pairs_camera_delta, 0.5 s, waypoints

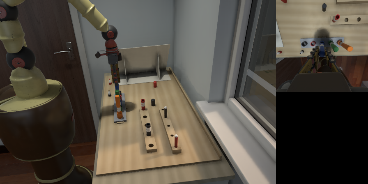R -126 -63 1213, 7 86 50, 10 49 -87, 22. Base. Camera 732, -7 -87 -49

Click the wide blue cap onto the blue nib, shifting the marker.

position x=+1 y=+6 z=+2 grip=-10 | base forward=+0 left=+0 turn_left=+0.0
